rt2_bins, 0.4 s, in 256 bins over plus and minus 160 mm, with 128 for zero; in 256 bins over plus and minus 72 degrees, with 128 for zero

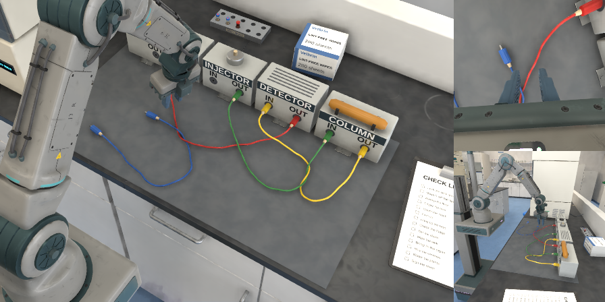R 565 72 888, 9 23 -97, 94 -33 0, 28. Base. Camera -118 -475 1804, 53 30 -79, 52 -85 3

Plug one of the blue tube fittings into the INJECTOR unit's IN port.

0 107 153 125 127 129 156 191 128 128 128
